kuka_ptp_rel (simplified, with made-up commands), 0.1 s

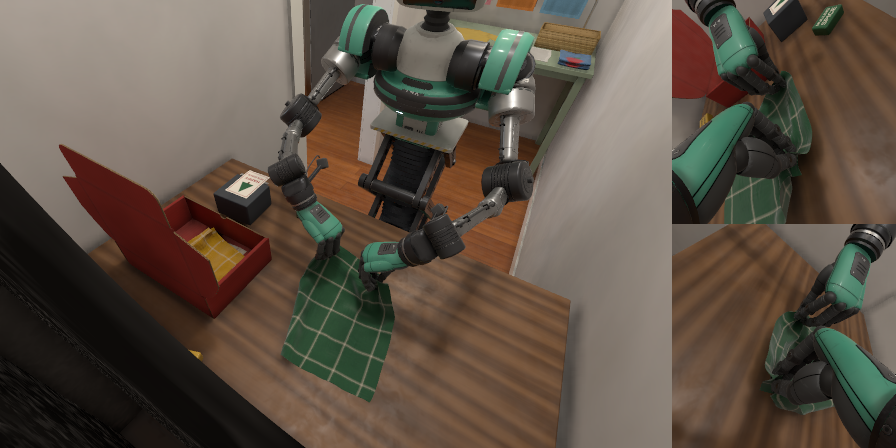R joints 61 14 -46 65 72 -76 -51, 570 0 75, 1 1 -100, 11 99 1, 0, tips 14 35 126, 22 50 125, 4 50 127, -13 47 121, -27 49 110. L joints 55 22 -29 66 70 -87 -63, 584 137 75, 1 -1 -100, -14 99 -1, 0, tips 15 -38 126, 21 -50 126, 4 -50 125, -13 -47 122, -28 -49 109. Torso joints 260. Base. Camera 1037 272 694, -63 -34 -70, -51 86 4

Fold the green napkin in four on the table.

R: PTP_REL {A1 0.05, A2 0.14, A3 0.04, A4 0.51, A5 0.00, A6 -0.24, A7 0.40}
L: PTP_REL {A1 -0.41, A2 0.39, A3 0.21, A4 1.24, A5 -0.06, A6 -0.09, A7 1.05}
L: GRIP(0.4)
